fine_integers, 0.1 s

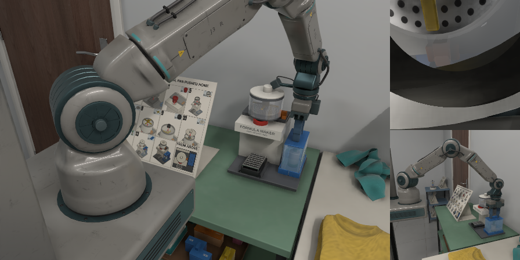R 606 -254 132, 0 0 -100, 100 0 0, 44. Base. Camera -263 -343 582, 79 40 -47, 45 -89 0
60624,-25392,13168,22252,22171,-36,4387,0,0,0

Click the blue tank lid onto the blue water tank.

60630,-25392,12842,22246,22166,-45,3502,1,-1,0
